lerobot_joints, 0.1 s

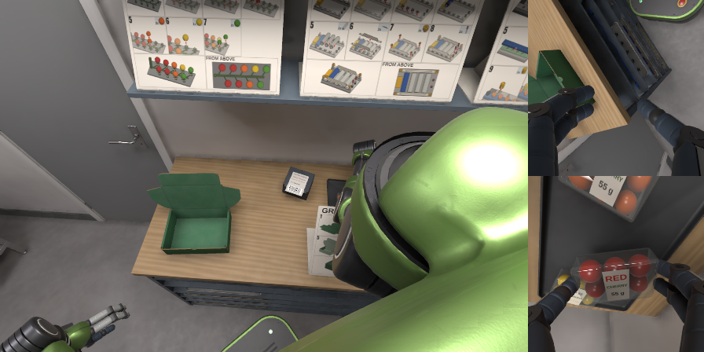R joints 60 32 49 -34 -98 -40, 293 -746 960, 0 -25 -97, 97 -25 7, 84, tips 0 -50 146, 12 51 147, -12 51 147. L joints 19 -10 116 -4 -100 -103, 404 254 1036, 14 -56 -82, -5 82 -57, 50, tips 0 34 145, 12 -33 146, -12 -33 146. Torso joints 835. Base. Head -36 53. Camera 93 -46 1832, 49 -35 -80, -59 -81 0
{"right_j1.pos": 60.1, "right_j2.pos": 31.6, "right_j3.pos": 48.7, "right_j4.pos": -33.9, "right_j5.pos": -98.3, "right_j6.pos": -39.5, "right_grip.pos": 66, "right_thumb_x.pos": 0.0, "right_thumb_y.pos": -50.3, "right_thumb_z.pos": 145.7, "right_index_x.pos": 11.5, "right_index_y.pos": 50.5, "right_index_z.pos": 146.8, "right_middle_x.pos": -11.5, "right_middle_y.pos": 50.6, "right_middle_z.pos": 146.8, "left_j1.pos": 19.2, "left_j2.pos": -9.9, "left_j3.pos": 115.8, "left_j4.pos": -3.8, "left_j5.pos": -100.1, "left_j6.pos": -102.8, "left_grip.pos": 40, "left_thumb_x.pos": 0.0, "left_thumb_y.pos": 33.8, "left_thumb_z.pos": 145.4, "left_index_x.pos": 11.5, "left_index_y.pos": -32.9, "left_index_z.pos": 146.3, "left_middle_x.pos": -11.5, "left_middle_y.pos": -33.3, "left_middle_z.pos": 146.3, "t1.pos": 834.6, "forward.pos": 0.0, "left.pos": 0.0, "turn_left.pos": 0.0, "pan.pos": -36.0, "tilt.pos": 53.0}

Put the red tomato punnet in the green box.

{"right_j1.pos": 55.4, "right_j2.pos": 23.9, "right_j3.pos": 67.4, "right_j4.pos": -35.6, "right_j5.pos": -106.7, "right_j6.pos": -46.9, "right_grip.pos": 55, "right_thumb_x.pos": 0.0, "right_thumb_y.pos": -41.6, "right_thumb_z.pos": 145.8, "right_index_x.pos": 11.5, "right_index_y.pos": 43.1, "right_index_z.pos": 146.9, "right_middle_x.pos": -11.5, "right_middle_y.pos": 43.0, "right_middle_z.pos": 146.9, "left_j1.pos": 19.4, "left_j2.pos": -9.8, "left_j3.pos": 115.7, "left_j4.pos": -3.7, "left_j5.pos": -100.0, "left_j6.pos": -103.0, "left_grip.pos": 40, "left_thumb_x.pos": 0.0, "left_thumb_y.pos": 34.0, "left_thumb_z.pos": 145.4, "left_index_x.pos": 11.5, "left_index_y.pos": -33.5, "left_index_z.pos": 146.2, "left_middle_x.pos": -11.5, "left_middle_y.pos": -33.4, "left_middle_z.pos": 146.2, "t1.pos": 834.6, "forward.pos": 0.0, "left.pos": 0.0, "turn_left.pos": 0.0, "pan.pos": -35.9, "tilt.pos": 53.0}
